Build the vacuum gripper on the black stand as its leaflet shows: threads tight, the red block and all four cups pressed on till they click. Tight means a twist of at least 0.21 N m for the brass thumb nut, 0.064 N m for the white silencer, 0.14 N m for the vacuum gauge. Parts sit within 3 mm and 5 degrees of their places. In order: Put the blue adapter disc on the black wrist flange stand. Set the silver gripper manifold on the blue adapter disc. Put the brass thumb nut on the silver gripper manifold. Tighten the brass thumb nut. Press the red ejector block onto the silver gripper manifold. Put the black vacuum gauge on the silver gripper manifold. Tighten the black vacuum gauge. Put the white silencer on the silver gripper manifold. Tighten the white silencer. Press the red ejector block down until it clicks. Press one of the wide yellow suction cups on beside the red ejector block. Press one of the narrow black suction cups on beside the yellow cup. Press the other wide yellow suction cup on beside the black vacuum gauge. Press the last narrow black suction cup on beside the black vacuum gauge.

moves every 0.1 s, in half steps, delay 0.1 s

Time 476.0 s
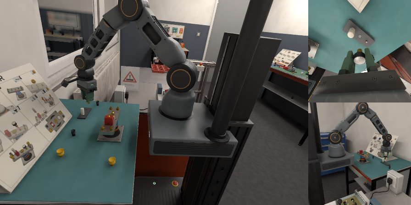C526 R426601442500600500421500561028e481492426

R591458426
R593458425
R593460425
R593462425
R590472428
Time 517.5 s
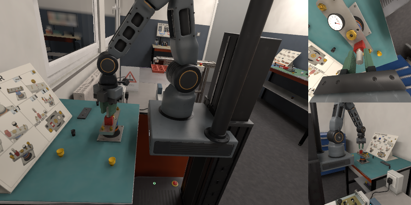C526 R464588392500600500599500486024e515472405

R500500500500390500500
R500500500500390500500
R499500501500390500500
R499500501500390500500
R500500500500388500500
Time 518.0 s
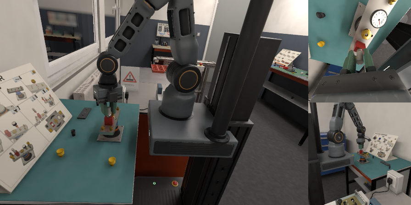C526 R463589392500600500573500569024e515472405

R500500500500388500500
R500500500500388500500
R500500500500392500500
R500500500501390501500
R500500500501390501500
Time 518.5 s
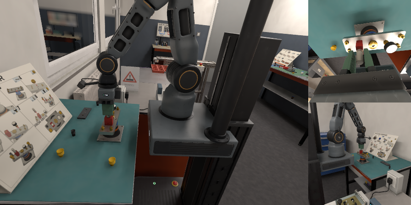C526 R463589392500600500471500596024e514472405

R500498500500390500500
R500498500500388500500
R500500500500388500500
R501500501500390500500
R500500500500390500500
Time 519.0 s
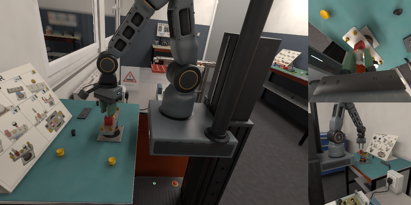C526 R463588392500600500404500527024e515472405

R500500500500388500500
R500500500501388501500
R500500500501388501500
R500500500500390500500
R500500500500390500500
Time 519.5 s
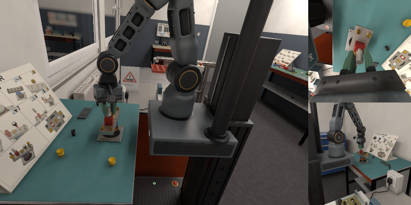C526 R464588392500600500427500432024e515472405

R500500500500390500500
R500500500500394500476
R500500500500424500500
R500500500500456500500
R500500500500480500500
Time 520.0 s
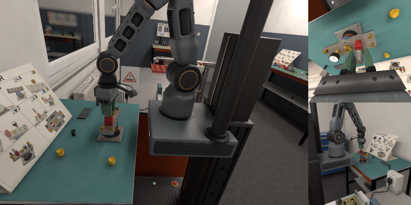C526 R464588392500600500494500400022e515472405

hold
R500500500
hold
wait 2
R500500500500546500500
R500500500500592500500
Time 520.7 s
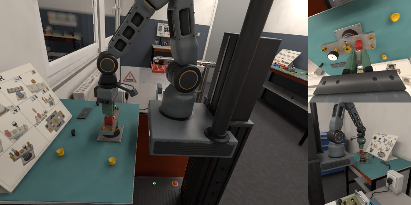C526 R464588392500600500486500401016e515472405

R500500500500612500500
R500500500500610500500
R500500500500612500500
R500500500500614500500
R500500500500612500500
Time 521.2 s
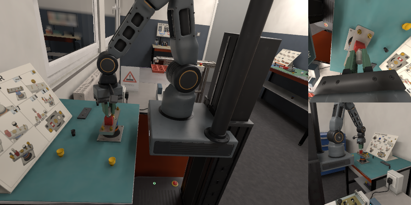C526 R464588392500600500408500460016e515472405

R500500500500614500500
R500500500500614500500
R500500500499614499500
R500500500499612499500
R500500500500612500500
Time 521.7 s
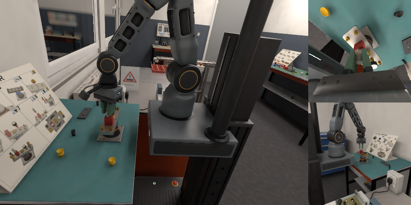C526 R464588392500600500419500558016e514472405

R500500500500612500500
R500500500500612500500
R500500500500614500500
R500502500500612500500
R500502500499612501500
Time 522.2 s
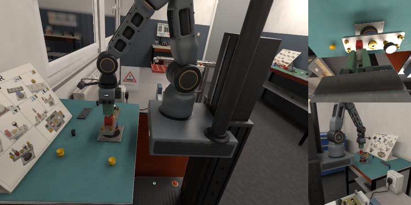C526 R464589392500600500507500600016e514472405

R500500500499612501500
R500502500500614500500
R499502499500614500500
R500502500500612500500
R500502500499612501500
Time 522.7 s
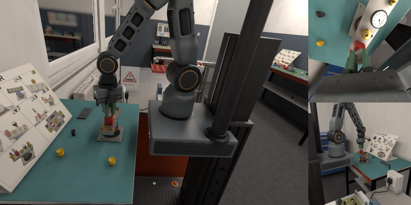C526 R464589392500600500584500554016e514472404

R500502500499612501500
R500502500500614500500
R500502500500614500500
R500502500500612500500
R500502500500612500500
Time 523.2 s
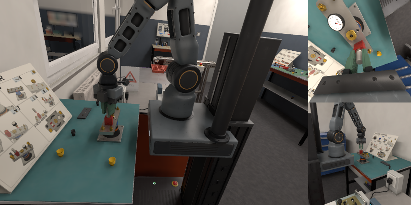C526 R464589392500600500585500448016e514472405

R500502500500606500510
R500502500500566500508
R500502500500526500500
hold
R500500500500492500500
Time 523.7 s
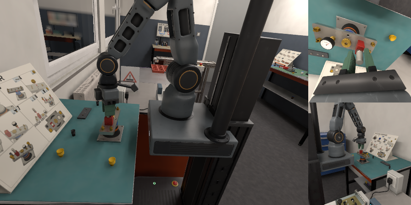C526 R464589392500600500549500413024e514472404

R500498500500454500500
R500498500500414500500
R500500500500394500500
R500500500500390500500
R500500500500390500500
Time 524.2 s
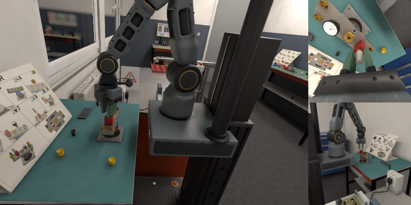C526 R464589392500600500590500457024e514472404

R500500500500390500500
R500500500500390500500
R499500501500390500500
R499500501500392500500
R500500500500390500500
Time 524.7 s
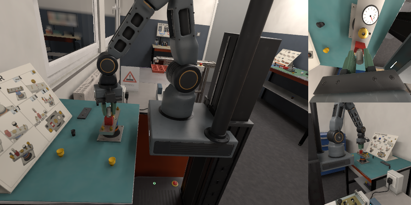C526 R463589392500600500580500561024e514472404

R500500500500388500500
R500500500500390500500
R500500500500390500500
R500500500500388500500
R500498500500390500500
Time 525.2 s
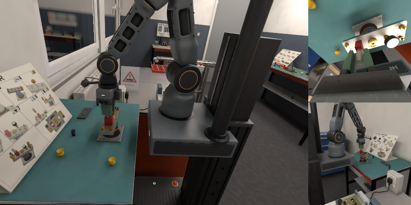C526 R464589392500600500492500600024e514472405

R500498500500390500500
R500500500500390500500
R500500500500390500500
R500500500500390500500
R500500500501392501500
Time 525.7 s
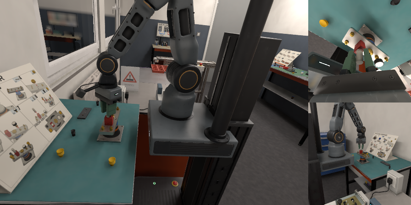C526 R464589392500600500411501546024e514472405

R500500500501390501500
R500500500500392500500
R500500500500390500500
R500500500500396500476
R500500500500424500500
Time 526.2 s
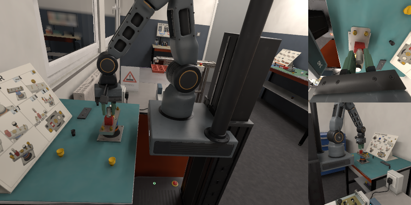C526 R464589392500600500413500451024e514472405

R500500500500456500500
R499500501500480500500
hold
hold
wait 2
R500500500500544500500
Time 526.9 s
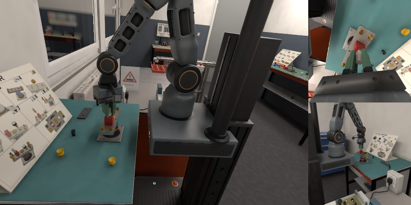C526 R464589392500600500425500434016e514472405

R500500500500586500500
R500500500500604500500
R500500500500604500500
R500500500500604500500
R500500500500606500500
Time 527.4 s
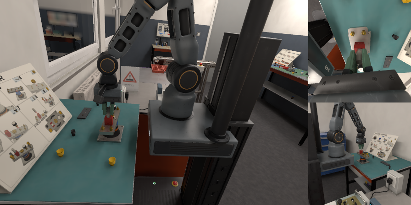C526 R464589392500600500400500506016e514472405

R500500500500606500500
R500500500499604499500
R500500500499604499500
R500500500500606500500
R500500500500606500500
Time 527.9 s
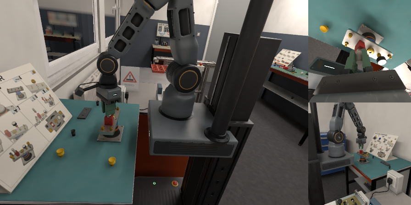C526 R464589392500600500447500585016e514472404

R500500500499606499500
R500500500499604499500
R500500500500604500500
R500500500500604500500
R500500500500604500500
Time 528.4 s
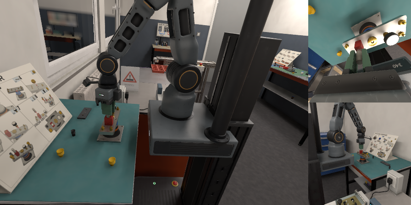C526 R464589392500600500530500595016e514472404

R500500500499606501500
R500500500499604501500
R500500500500590500500
R499500499500576500500
R500500500499570501500
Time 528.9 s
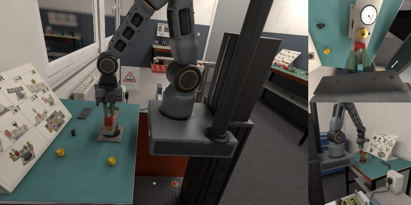C526 R464589392500600500596500529016e514472404

R500500500499570501500
R499500499500568500500
R499500499500568500500
R499500499499568501500
R499500499499566501500
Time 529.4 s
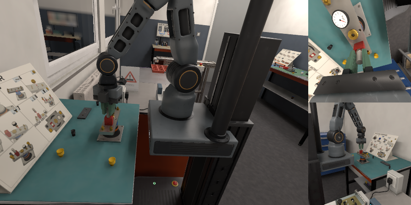C526 R464589392501600500596499473016e514472404

R500500500500542500500
R499500501500518500500
hold
hold
R500500500500502500521
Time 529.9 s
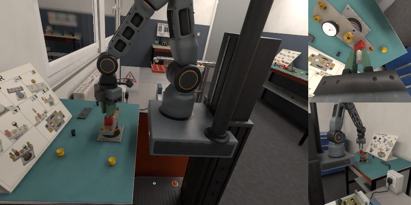C526 R463589392500600500584500445016e514472404

hold
hold
hold
hold
hold
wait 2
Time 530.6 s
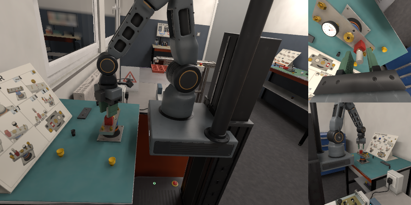C526 R463589392500600500583500445037e514472404

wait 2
R500502500500484500500
R501504501500466500503
R501506501500446500500
R500506500500436500500
R500506500500440500500
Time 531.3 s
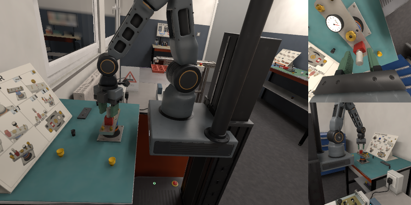C526 R464590392500600500596500471040e514472404

R500508500500450500500
R500514500500466500500
R500522500500482500500
R500528500500492500500
R500530500
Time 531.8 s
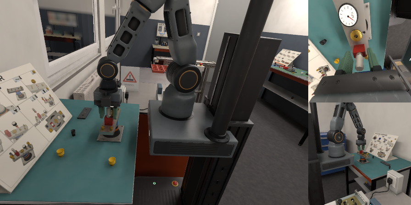C526 R464594392500600500600500504040e510473404

R500520500
hold
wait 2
R499500501500500500460
hold
hold
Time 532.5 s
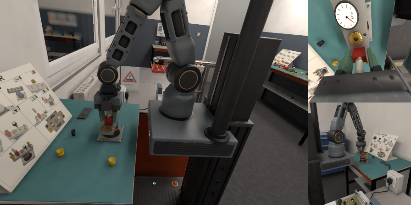C526 R464597392500600500600500505040e506474403

hold
hold
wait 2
R500498500
R500496500
hold
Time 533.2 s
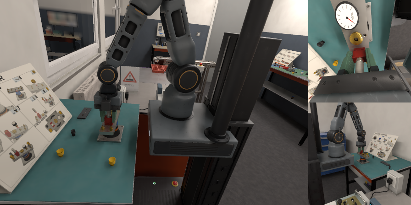C526 R464597392500600500600500504031e506474403

hold
R500496500500500500510
R500496500500500500507
hold
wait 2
R500500500
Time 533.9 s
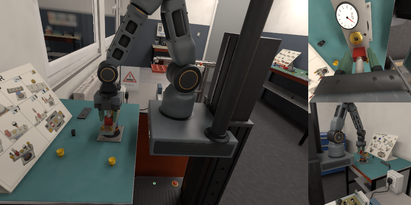C526 R464597392500600500600500504038e507474403

hold
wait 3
R500474500
R501444499
R503412497500498500500
R505404489500490500500
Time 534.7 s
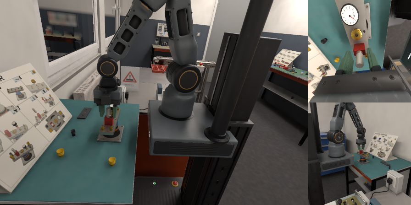C526 R464586391500600500600500505038e517471405

R517450456500466500500
R529512420500442500500
R532554401501428499500
R534566400501426499500
R535570401499426499500
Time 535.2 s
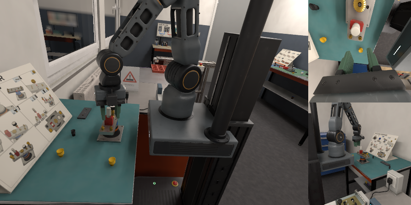C526 R470588373500600501586500551038e517472399

R534572406499430499500
R525580430497446500500
R517588456497466500500
R508578480497484500500
R503560491500494500500
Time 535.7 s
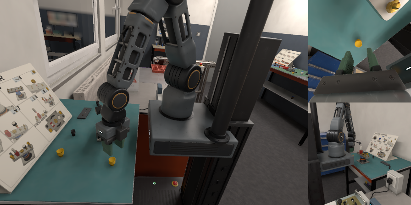C526 R476608357500600500559500581038e503481382

R500532500
R501512501
hold
hold
R497516500500500500497
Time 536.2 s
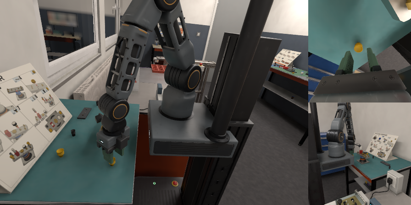C526 R476612357500600500558500581038e501483379

R493532502500500500494
R494540500
R497534500
R501522501
hold
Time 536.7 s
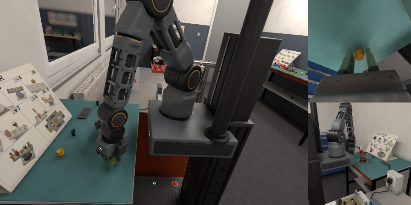C526 R475620357500600500558500581032e495489374

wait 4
R500500500500500500497
hold
hold
R500500500500500500497
hold
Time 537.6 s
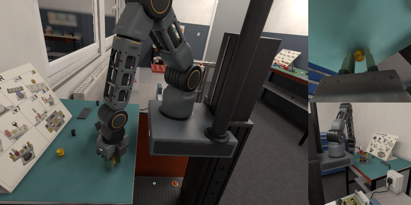C526 R475620357500600500558500581026e495489374

R500500500500500500497
hold
R500500500499500499497
hold
R500500500500500500500
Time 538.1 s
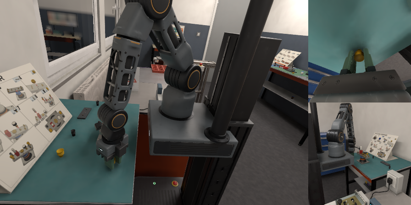C526 R475620357500600500558500581023e495489374

R500500500500500500497
hold
hold
R499474501
R499448504501500501497
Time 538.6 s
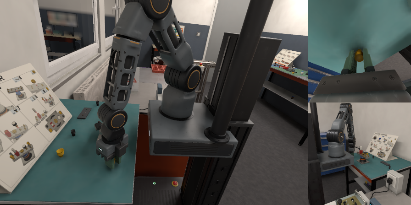C526 R476620357501600500558500581020e496488376

R495422520
R491412541
R484410564
R481420581
R479432587
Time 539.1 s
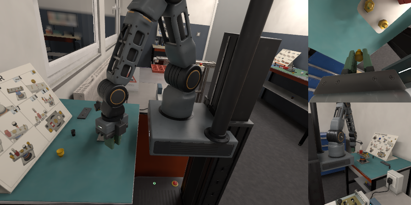C526 R473601365500600500558500581019e507477389

R481446581
R487478554500498500500
R494508527
R497522509
R499520501
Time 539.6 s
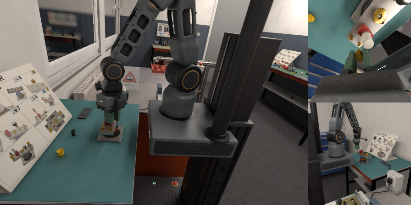C526 R469592381500600499557501582019e514472401

R500512500
hold
hold
hold
R499504501
R499508501
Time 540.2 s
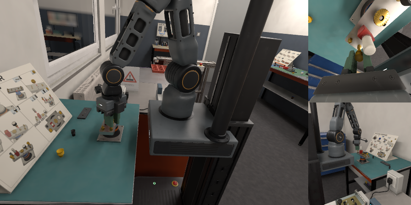C526 R469594381500600500557500582019e512473400

R499512501
R500512500
R500508500
hold
hold
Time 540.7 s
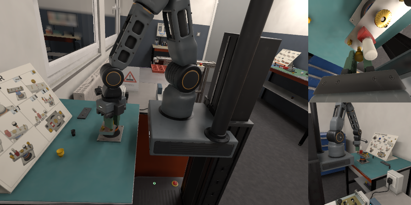C526 R469596381500600500557500582020e510474399

R500500500500500500508
R500500500500500500490
hold
R500502500
R500506500
R500510500
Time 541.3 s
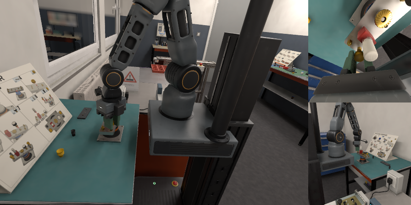C526 R469597381500600500557500582022e509474399

R500514500
R500516500
R500516500
R500518500
hold
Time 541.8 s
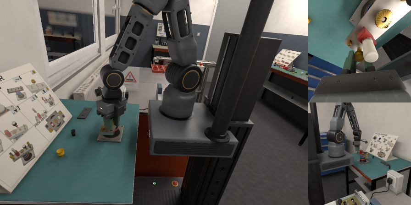C526 R469597381499600500557501582022e509474398

hold
R500512500
R500504500
R500500500
R500494500
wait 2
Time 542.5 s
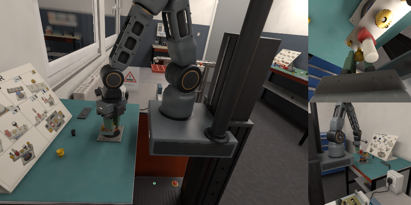C526 R469597381500600499557501582022e509474399

R500494500501500499510
R500494500501500499506
hold
hold
hold
hold
